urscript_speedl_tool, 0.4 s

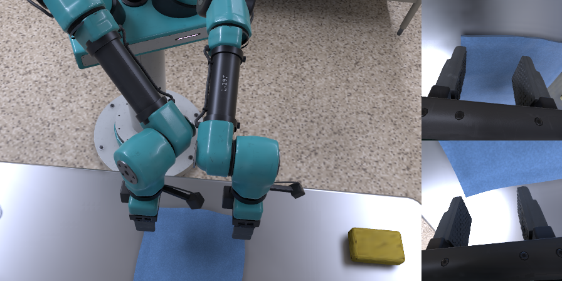R -77 840 334, -1 99 -12, -6 -12 -99, 56. L 121 839 320, -2 97 -23, -6 -23 -97, 56. Camera 1795, 6 85 52, 100 -7 0

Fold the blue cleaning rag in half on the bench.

speedl(in_tool([0.005, 0.002, 0.049, -0.12, 0.00, 0.00]), a=5) # right
rq_move(104) # right
speedl(in_tool([-0.001, 0.002, 0.050, 0.04, 0.01, 0.00]), a=5) # left
rq_move(103) # left
